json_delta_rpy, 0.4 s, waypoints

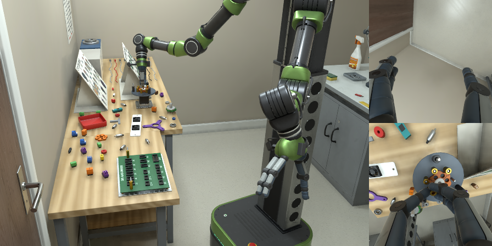R 447 -637 951, -3 -6 -100, -37 -93 7, 1, tips 0 -9 145, 12 5 145, -12 14 147. L 532 685 1090, 33 34 -88, -94 6 -33, 126, tips 0 75 145, 12 -74 147, -12 -74 147. Base. Camera 1101 1258 1654, -40 -81 -43, -90 44 1

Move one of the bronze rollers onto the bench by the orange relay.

{"right": {"position": {"x": 29.3, "y": 92.0, "z": -10.3}, "rotation": {"roll": 0.9, "pitch": -0.4, "yaw": -3.4}, "grip": 0.00, "thumb": {"thumb_x": 0.0, "thumb_y": 2.5, "thumb_z": -1.0}, "index": {"index_x": 0.0, "index_y": -0.6, "index_z": -0.5}, "middle": {"middle_x": 0.0, "middle_y": -3.2, "middle_z": -0.5}}, "left": {"position": {"x": -0.1, "y": 0.2, "z": -0.1}}}
